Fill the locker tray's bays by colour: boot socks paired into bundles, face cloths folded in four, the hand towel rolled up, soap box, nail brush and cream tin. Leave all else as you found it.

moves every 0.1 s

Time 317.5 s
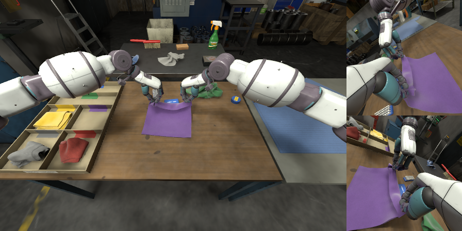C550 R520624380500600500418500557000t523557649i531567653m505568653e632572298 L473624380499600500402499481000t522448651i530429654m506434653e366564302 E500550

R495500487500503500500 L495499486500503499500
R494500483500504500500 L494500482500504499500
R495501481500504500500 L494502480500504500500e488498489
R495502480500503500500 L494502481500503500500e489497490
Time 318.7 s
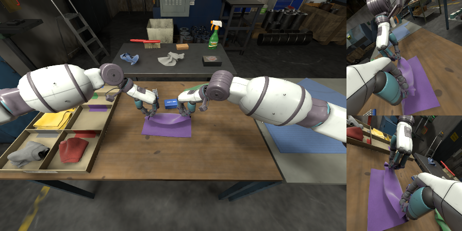C550 R515629359500600500424500565000t523557649i531567653m505568653e637576291 L468629360500600500400500491000t522448651i530429654m506434653e355565291 E500550

R499512484 L500512485
R499514485 L499515486
R499513487 L499516487
R499514489 L498515488
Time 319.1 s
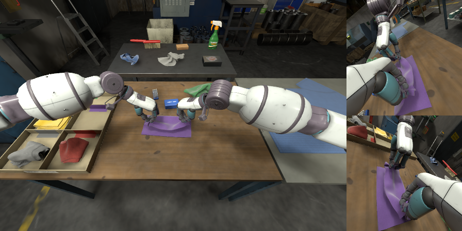C550 R515635353500600500424500565000t523557649i531567653m505568653e639579288 L467635354500600500400500491000t522448651i530429654m506434653e353567287 E500550

R499515489 L499516488
R499515489 L499515489
R499512492 L500512492
R499510494 L500510494
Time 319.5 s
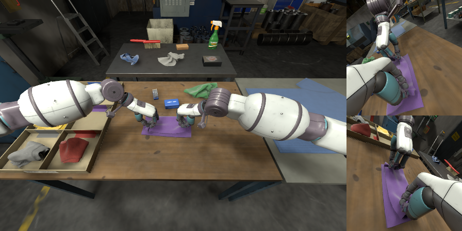C550 R514640350500600500424500565000t523557649i531567653m505568653e639582285 L467640350500600500400500491000t522448651i530429654m506434653e352569285 E500550

hold
L500502499
R500500500
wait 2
R500502499 L500502499
R500504498 L500504499
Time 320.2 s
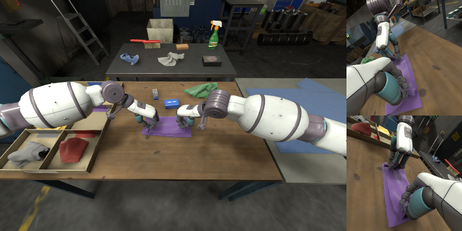C550 R514641349500600500424500565000t523557649i531567653m505568653e639582285 L467641350500600500400500491000t522448651i530429654m506434653e352570284 E500550

R500506496 L500506498
R500507495e501500498 L500506498e499499499
R501508494 L500507497
R501507494 L501507498
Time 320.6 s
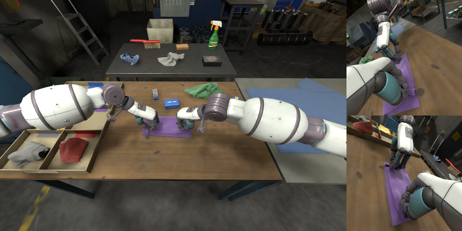C550 R514644347500600500424500565000t523557649i531567653m505568653e639583284 L467644349500600500400500491000t522448651i530429654m506434653e352570284 E500550

R501507494 L501507498
R501505496 L500505499
Ri498486494
R500501499 L500502499
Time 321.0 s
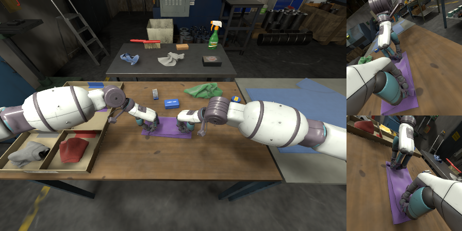C550 R515646346500600500424500565000t523557649i531567653m505568653e640584283 L467646348500600500400500491000t522448651i530429654m506434653e352571284 E500550

hold
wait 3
R501501500 L498501500
R502501499t501512495i499488495m501496498 L497501500t502483493i500515494m500503498
R503501499t500498500i500498499m501502500 L497502500t501496498i500505498m500497500
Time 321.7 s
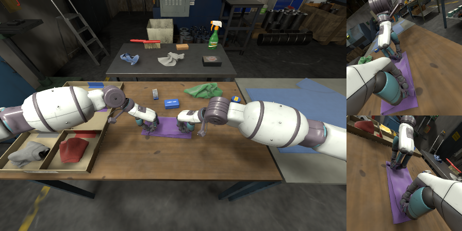C550 R515646345500600500424500565000t523557649i530567653m505568653e640584282 L467646348500600500400500491000t522448651i530429654m506434653e352571284 E500550

R502501499t499489503i500503501m501504501 L497502500t500506502i500501500m500495502
R502501499t499483504i500508501m500508502 L496501500t499512502i500495500m500491502
R503501498t499485504i500506501m500506502 L496501500i500497501m500494502
Rt499488502i500509501m500508502 L497501500t499510502i500493501m500492501
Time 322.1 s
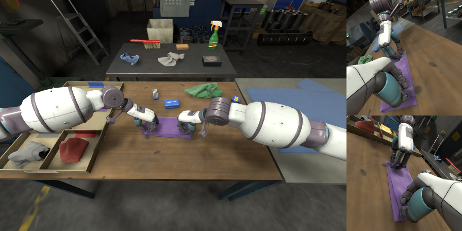C550 R516646345500600500424500565010t522543653i530573654m506574654e641583282 L466646348500600500400500491011t521458653i530426654m506426654e351571283 E500550

R502500499t499488501i500511501m500510501 L497500500t500507500i500491500m500490500
Rt500485500i500514500m500514500 Lt500508500i499486500m500486500
Rt500491500i500515500m500515500 L499501500t500508500i499485500m500486500
Rt500497500i500512500m500511500 Li499488499m500489500
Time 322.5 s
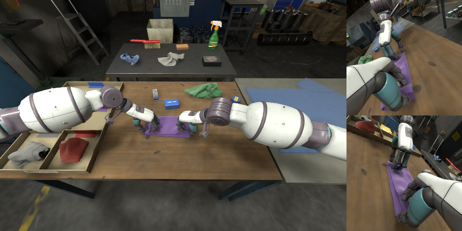C550 R517646344500600500424500565039t521528654i530588654m506588654e642583281 L465646348500600500400500491034t521467653i529413655m506412654e351571282 E500550

Rt500501500i500507500m500507500 Li500493499
Ri500502500m500502500 Li500497500m500498500
Ri500499500m500500501 Li501500501m500500501
Ri500497500m500498501 Li501502501m500502501
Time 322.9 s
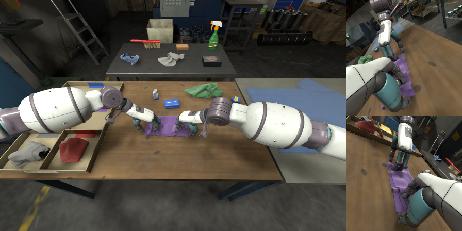C550 R516646344500600500424500565043t521529654i530593654m506593655e641583281 L465646348500600500400500491043t521470654i530407654m506407654e351571282 E500550

Ri500496500m500497500 Li501504500m500503500
Ri500495500m500496500 Li500504500m500504500
Ri500496500m500496500 Li500505500m500504500
Ri500496500m500496500 L500500500i500504500m500504500
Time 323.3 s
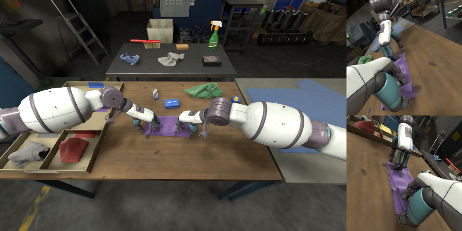C550 R516646344500600500424499565038t521529654i530588654m506588655e641583281 L465646348500600500400500491038t521471654i530412654m506412655e351571282 E500550

R500496500i500497500 L500497500i500503500m500503500
R500491500m500498500 L500492501i500502500m500502500
R501485500i500498500 L501486500
R501481501i500500501 L501482499
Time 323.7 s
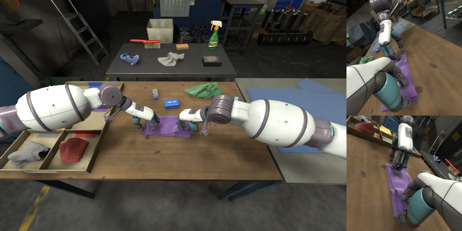C550 R517642344500600500424500565036t521529654i530585655m506586655e642582281 L465643348500600500400500491036t521470654i530415654m506414655e351570282 E500550

R500480500i500501500 L501480499i500499500
R498482499 L501480499e497490501
R499486499500498500500 L500481500500499500500e497490500
R500487501500495500500 L498482500500498500500t501501500m500499500e496490498
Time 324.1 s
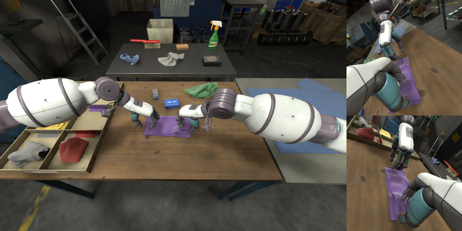C550 R516635344500600501423499563036t521529654i530586654m506586655e642579282 L465635348500600500401500490036t521470654i530414654m506414655e349566282 E500550

R502488503500491500500 L493481501500496499500
R502491503499487500500 L487482500500495500500
R502492505499485500500 L479482500500494500500i500499500m500499500
R502492506500485500500e500487508 L474481500500494500500
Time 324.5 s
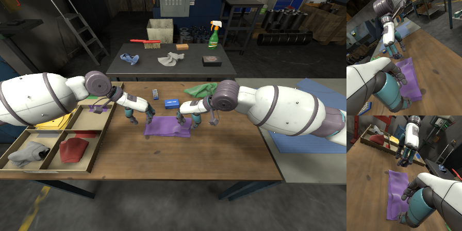C550 R517632346500600500413500549036t521529654i530586654m506586655e643575284 L459627348500600500401500483038t522471654i530413654m506413655e346562278 E500550

R502492507500485500500 L466481500499494500500t500501500i500499500m500499500
R503492508500485500500 L461482499499494500500e482484472
R503492510499485500500 L456482499500494500500i500499500m500499500e481481468
R503495511499486500500 L452482500500494500500e482482467
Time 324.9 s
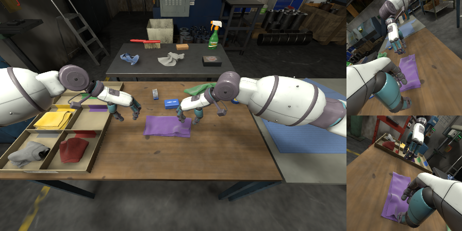C550 R518628349500600500404500529036t521529654i530586654m506586655e642571287 L443619348500600501403500474040t521472654i530412655m506412655e338556267 E500550

R504497511499486500500 L447483501500495500500t500501500i500499500m500499500e483485465
R504497512500486500500 L445482502500495500500e485485465
R504497511500488500500 L452485501500495501500e489486471
R503499508500491499500 L464490500499496501500
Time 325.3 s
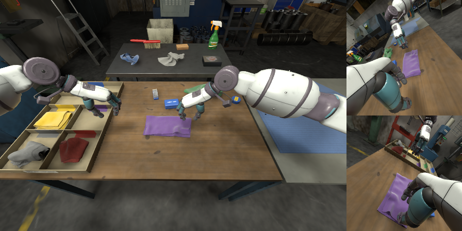C550 R520627353499600500401499511036t521529654i530586654m506586655e640570291 L423613348500600501405500468041t521473654i530411655m506411655e332550253 E500550

R502500505500495499500 L480495500
R501501502
hold
hold
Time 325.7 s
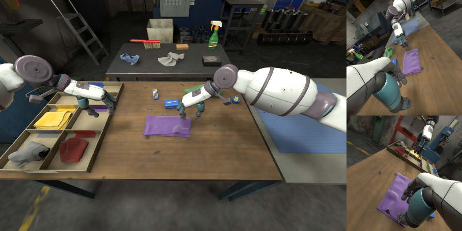C550 R520627354500600500400500508036t521529654i530586654m506586655e639570291 L419612348500600500406500467041t521473654i530411655m506411655e331549250 E500550

hold
R500500500
hold
R500502500 L496499500
R498505501 L488497499
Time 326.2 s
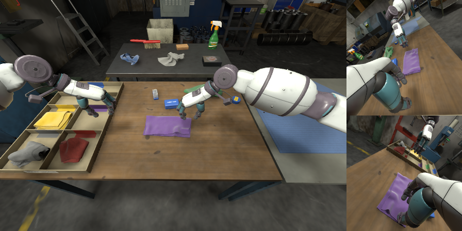C550 R520628354500600500400500509036t521529654i530586654m506586655e639570292 L418612348500600500406500467041t521473654i530411655m506411655e331549250 E500550

R496509501500501500500m500501500 L479494499
R494512501500502500500 L470492498
R494515500500503500500i500501500 L466491498
R495516500 L466491497
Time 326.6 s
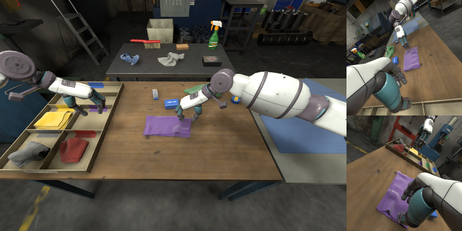C550 R518633355500600500401500512037t521529654i530587655m506587655e637573292 L407609347500600500406500467041t521473654i530411655m506411655e329546244 E500550

R497517500500502500500 L470492497
R499516500500502501500 L473493499500499500500
R500517499 L474495500500497500500
R501516499 L475495499500496500500
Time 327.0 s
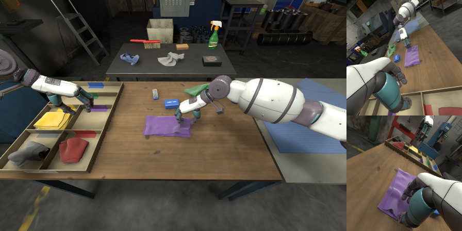C550 R518640355500600500401500513037t521529654i530587655m506587655e637576291 L395606347500600500406500465041t521473654i530411655m506411655e328544238 E500550

R500516500 L477495498500496500500
R500515501 L480496498500496500500
R500514500 L484497499500496501500
R500511500e499501501 L488498500500497501500
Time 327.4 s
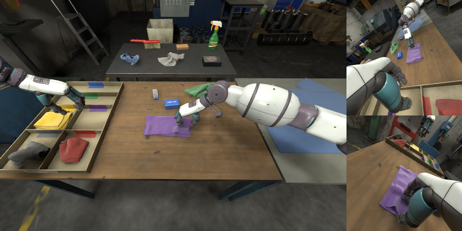C550 R518645355500600500401500513037t521529654i530587655m506587655e636579291 L388605346500600500409500460041t521473654i530411655m506411655e327542234 E500550

R500507500 L493498500
hold
hold
Rm500501500
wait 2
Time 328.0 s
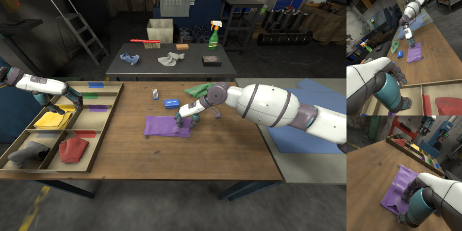C550 R518646355499600500401499513037t521529654i530587654m506587654e636578291 L387604346500600500409500459041t521473654i530411655m506411655e327542233 E500550

R500502500
R500503500i500499500
hold
R500502501
R500503501
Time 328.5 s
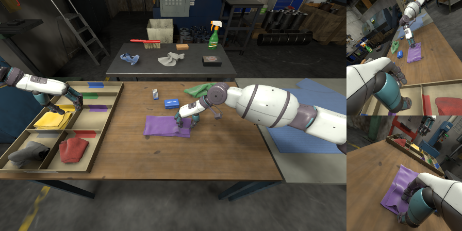C550 R518647355499600500401499513037t521529654i530587654m506587654e636579291 L387604346500600500409500459041t521473654i530411655m506411655e327542233 E500550

hold
R500503500
hold
R500504500500500499500
Ri500501501m499502501
hold
R501503500t500502499i500499500m500501501
Rt500504499i500498499
Rt501507499i500495499m500499500
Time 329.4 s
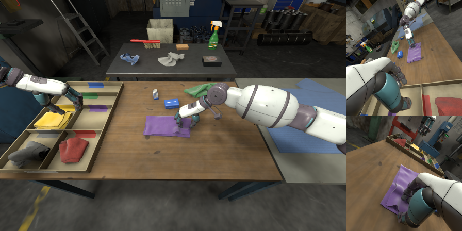C550 R517647355499600500401499513034t521531653i530586655m506586654e636579291 L387604346500600500409500459041t521473654i530411655m506411655e327542233 E500550

Rt501510498i500493498m500497499
Rt501513497i500491498m500496499
R501504500t501518495i500487497m500494499
Rt501515496m500495499
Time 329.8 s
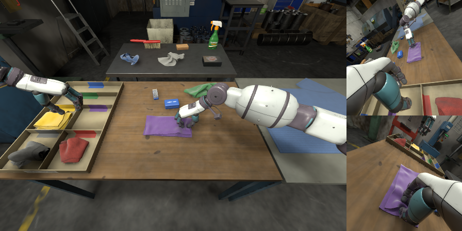C550 R517647355499600500401499513013t522546650i530577652m506581653e636579291 L387604346500600500409500459041t521473654i530411655m506411655e327542233 E500550

Rt501508498m500496500
Rt500501501i500497500
R501503500t499497502i500499501m500500501
R501504500t499495502i500500501
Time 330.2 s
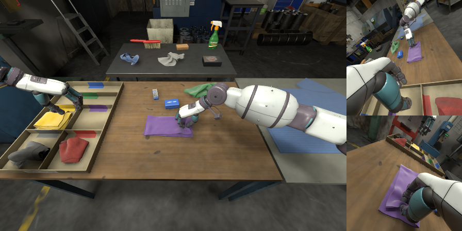C550 R517647355499600500401499513006t523549650i530574653m506578653e636579291 L387604346500600501409500459041t521473654i530411655m506411655e327542233 E500550

Rt499495502m500500501
Rt500496501i500501501
Rt500496501i500502501
Rt500494502i500504502m500501502
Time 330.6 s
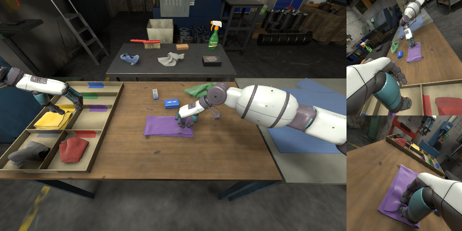C550 R517647355499600500401499513011t522544652i530574653m506578653e636579291 L387604346500600501409500459041t521473654i530411655m506411655e327542233 E500550

R501504500i500503501m500498501
Rt500501500i500501500m500501500
R501504500t500507498i500498499m500499499
Rt501510497i500496499m500498499
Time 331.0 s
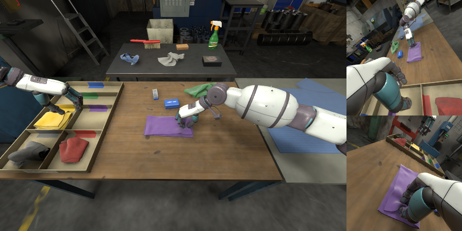C550 R517647355499600500401499513009t522545652i530573653m506577653e636579291 L387604346500600500409500459041t521473654i530411655m506411655e327542233 E500550

Rt501515495i500492498m500496499
Rt502521492i500487495m500493498
Ri500487495
hold
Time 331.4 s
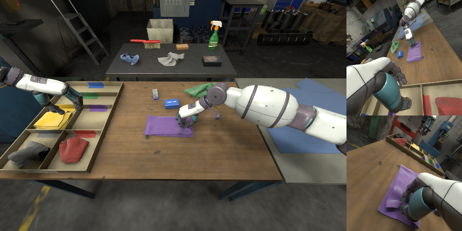C550 R517647355499600500401499513000t522552650i530572653m506572652e636579291 L387604346500600500409500459041t521473654i530411655m506411655e327542233 E500550

Rt502517493i499486495m501497499
R501504500
Rt502518493m500497499
Rm500497499
Ri500485495m500496499
hold
Rt502518492
Rt502519492m500496499
Ri499485494
R500499500
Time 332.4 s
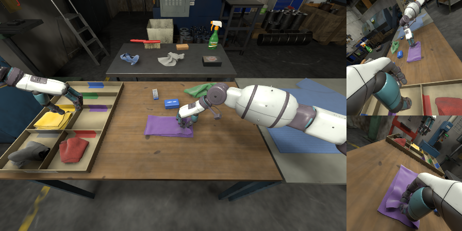C550 R517647355499600500401499513000t523552651i530571653m506571652e636579291 L387604346500600500409500459041t521473654i530411655m506411655e327542233 E500550

R500498500500500498500
R499495500500500497500t502520492
R498489500499499496500
R496484500499499495500i499484495m500496499
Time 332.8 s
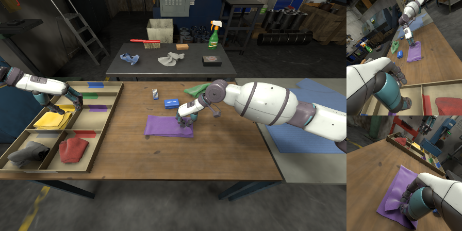C550 R517644355504600499401504513000t523552651i530572653m506570652e635578292 L387604346500600500409500459041t521473654i530411655m506411655e327542233 E500550

R495484500499499494500
R493485501500499494500i499483494
R491487501499498494500t502522491i499483493m500496498
R489487502499498494500
